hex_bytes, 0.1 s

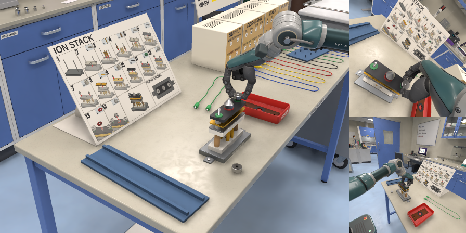R 174 489 978, -1 100 0, -83 -1 56, 21, tips 15 25 124, 24 61 126, 7 62 126, -10 40 66, -21 39 59. Base. Camera 636, 0 50 87, 100 0 0

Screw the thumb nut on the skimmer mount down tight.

8007F880181680CA34F447FE8147F27FE7F47FF7F37F97F98008007F380D8007F3800800800
